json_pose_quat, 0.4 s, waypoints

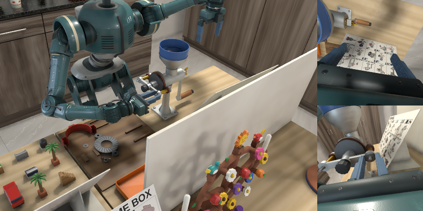R 473 -53 974, 0 100 -1, 100 0 -1, 26. L 440 264 1150, 0 0 -100, 0 100 0, 110. Base. Camera 1192 -697 1682, -58 54 -62, 64 77 7
{"right": {"position": [0.473, -0.053, 0.974], "rotation": [0.498, -0.505, -0.500, -0.497], "gripper": 0.026}, "left": {"position": [0.440, 0.264, 1.150], "rotation": [0.000, -0.001, 1.000, 0.000], "gripper": 0.110}, "base": [0.000, 0.000, 0.000]}

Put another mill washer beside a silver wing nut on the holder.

{"right": {"position": [0.473, -0.051, 0.974], "rotation": [0.498, -0.502, -0.501, -0.500], "gripper": 0.021}}
